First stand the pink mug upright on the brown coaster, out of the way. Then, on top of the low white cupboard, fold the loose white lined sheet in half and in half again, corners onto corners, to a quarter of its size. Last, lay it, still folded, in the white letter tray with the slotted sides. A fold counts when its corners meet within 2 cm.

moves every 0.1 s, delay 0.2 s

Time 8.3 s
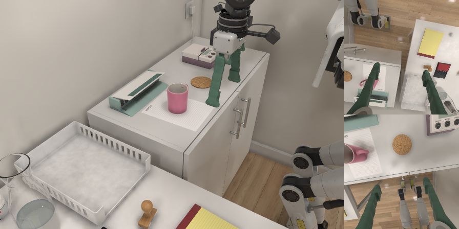C537 R555623510500600500552500586124e610527556 L529601411500600500448499415124e571513349

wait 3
L499500499501500500500
L498500498502500500500
L498500497502499500500
L497500497503499500500
L497500496503500500500e503505492
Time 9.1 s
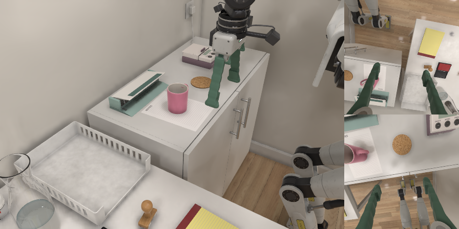C537 R555623510500600500552500586124e610527556 L529601410500600502448501414124e571515347

L497500495504500499500e504506491
L496500496504499500500e504508489
L495501495505499500500e503511487
L495502494506500500500e503513486
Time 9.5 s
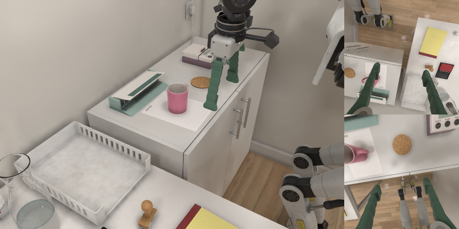C537 R555623510500600500552500586124e610527556 L528601409500600507449506414124e572517344

L495502494506500499500e503514485
L494503495506500499500e502515486
L494504495507500500500e503517485
L494505495507500500500e503519483
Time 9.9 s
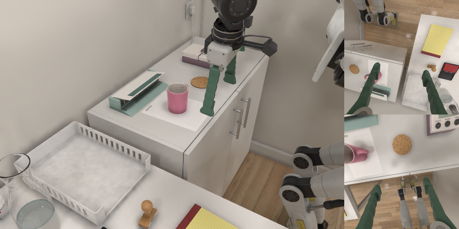C537 R555623510500600500552500586124e610527556 L525602406501599516449514415124e574523338

L494505495508500500500e501520485
L493506496508501499500
L493507498509502499500
L493509499509502500500
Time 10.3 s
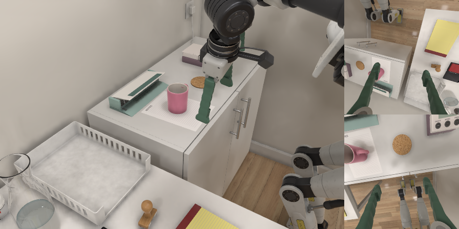C537 R555623510500600500552500586124e610527556 L523604404501596528449524417124e575531331

L493510500509502500500
L493510502509503500500
L493511505509504500500
L493512507509504500500e492529493
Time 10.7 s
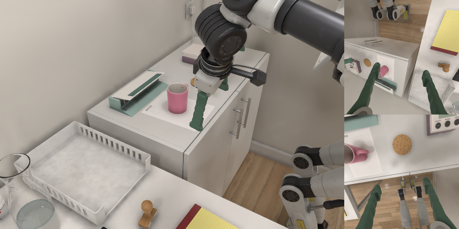C537 R555623510500600500552500586124e610527556 L520608404503591541447536424124e574543325

L493513509510505500500e489532495
L493513511510506500500e488532496
L493513514509506500500e486529499
L494514517509507501500e485529502
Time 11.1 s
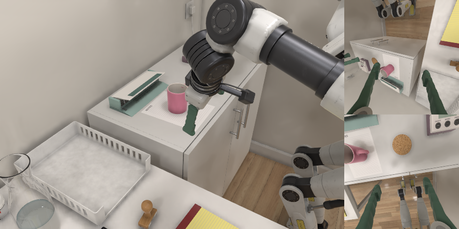C537 R555623510500600500552500586124e610527556 L516613407507584554441547434124e571555321

L494513520509508501500e483529504
L494512522508508501500e481527506
L495512524507509502500e479525510
L496512526507509502500e479523511
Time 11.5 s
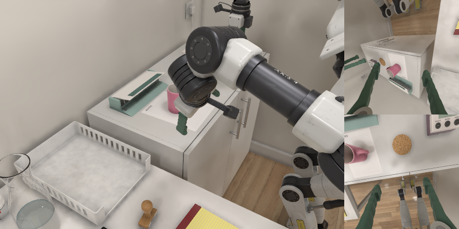C537 R555623510500600500552500586124e610527556 L514619415513576564434555448124e564568321

L496511528507510502500
L496509530507510503500
L498509531506511504500e478515517
L499507532505511504500e477510519
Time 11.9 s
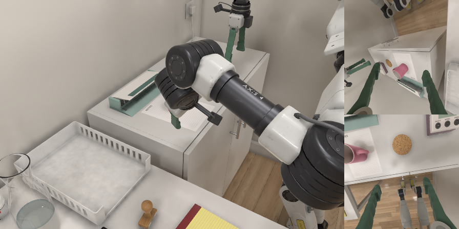C537 R555623510500600500552500586124e610527556 L511624426521570569426557465124e554579327

L499505532504511504500e477508522
L499505533504512505500e476506524
L499505532503512506500e477501524
L500504530502511506500e479499524
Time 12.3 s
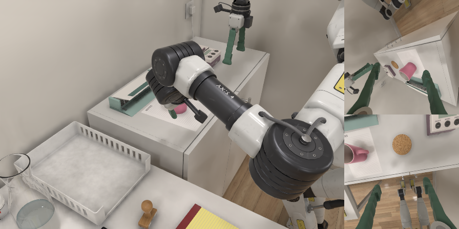C537 R555623510500600500552500586124e610527556 L511627440529566569418555482124e544585335

L501502529502511506500e480495524
L501502528501512507500e481492526
L501501527500511507500e483490526
L500501525500511507500e484488526
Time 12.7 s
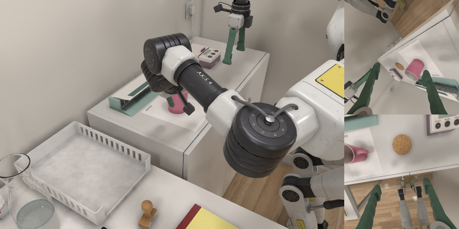C537 R555623510500600500552500586124e610527556 L511629455536567565411546502124e532583349

L500500523500511508500e486487525
L499499521499510509500e488485524
L498499519498510509500e487483526
L497499516498509509500e490482523
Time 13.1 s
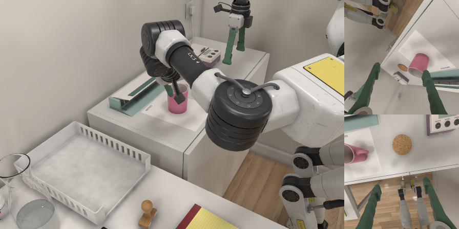C537 R555623510500600500552500586124e610527556 L511629464538571559408537515124e526579358

L497498514497509508500e492479523
L496498512497508508500e494479521
L494497511497508509500e495481521
L493495510497507509500e497477519
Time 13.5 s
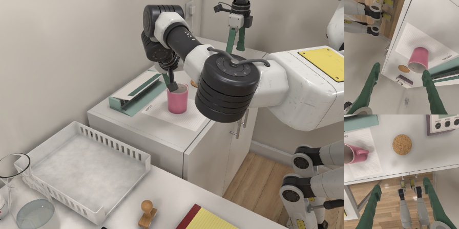C537 R555623510500600500552500586124e610527556 L509628471537578551407527527124e521571368

L494497507496507508500e497478518
L493496506497506508500e500480518
L492495505497506508500e500482515
L492495504497505508500e502480514
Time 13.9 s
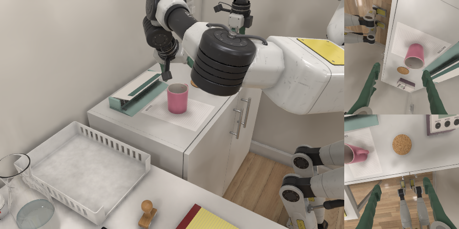C537 R555623510500600500552500586124e610527556 L507626475532584543408516536124e520562377

L492494503497504507500e503480513
L492494502497504507500e503482512
L492495501497504507500
L493495501497503506500
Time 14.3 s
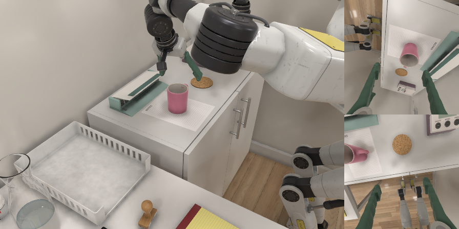C537 R555623510500600500552500586124e610527556 L503624476526589537410508542124e520553383

L494496500497503505500e503487509
L494495500498503504500e504486507
L495495500498502504500
L496496500
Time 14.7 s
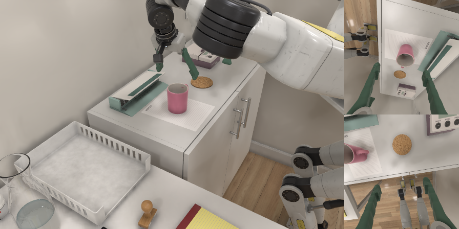C537 R555623510500600500552500586124e610527556 L500622476520593532412503547124e522546388

L496498500499501502500
L497499499
L499499500
L500499500500500501500
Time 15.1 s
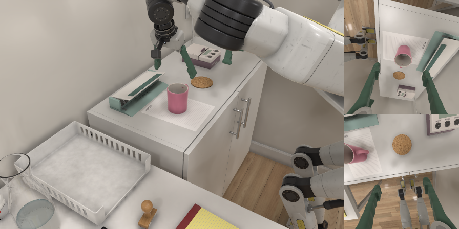C537 R555623510500600500552500586124e610527556 L498621476517594530413501549124e522544390

hold
hold
L500503501500500500496
L500517504
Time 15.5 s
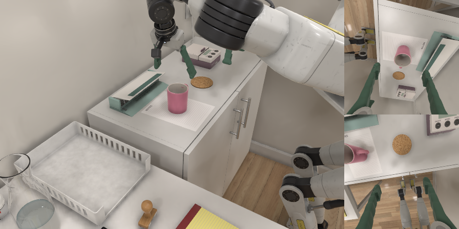C537 R555623510500600500552500586124e610527556 L498621476517594530413500549124e522544389

L501531507500500500492
L502539509e493517506
L502538510e494515507
L503533509500500500500
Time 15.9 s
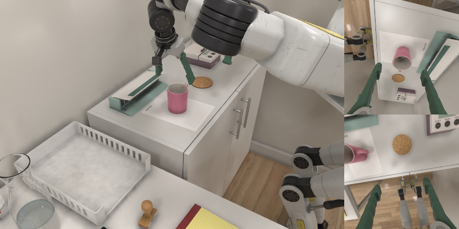C537 R555623510500600500552500586124e610527556 L498630478517594530413500549116e521548390

L504529508
L505527508
L505526508500500500487
L504523507
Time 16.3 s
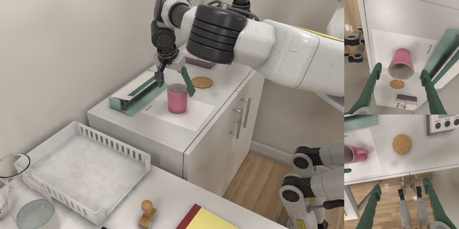C537 R555623510500600500552500586124e610527556 L500644482517594529413500549116e518555394

L503518506
L502510503
L501503501
hold
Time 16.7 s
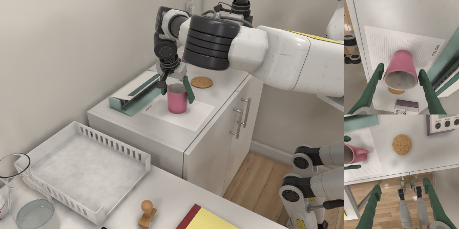C537 R555623510500600500552500586124e610527556 L501653485517594529413501549103e516561397

L500500500501500500461
hold
hold
hold
